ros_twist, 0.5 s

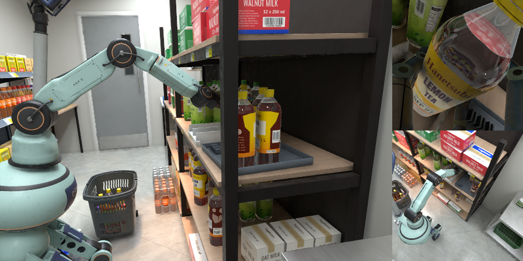R 809 71 1015, 91 27 -31, 29 -96 0, 93, tips 0 -51 154, 41 35 151, -47 34 152. Base. Camera 292 -1009 1204, 24 94 -24, 97 -26 -4

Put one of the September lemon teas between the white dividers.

twist: {linear: {x: -0.052, y: -0.026, z: 0.000}, angular: {x: -0.01, y: 0.04, z: -0.05}}
gripper: {position: 0.142}
thumb: {thumb_x: 0.000, thumb_y: -0.082, thumb_z: -0.025}
index: {index_x: 0.056, index_y: 0.015, index_z: -0.009}
middle: {middle_x: -0.043, middle_y: 0.014, middle_z: -0.011}
cmd_vel: {linear: {x: 0.000, y: 0.000}, angular: {z: 0.000}}
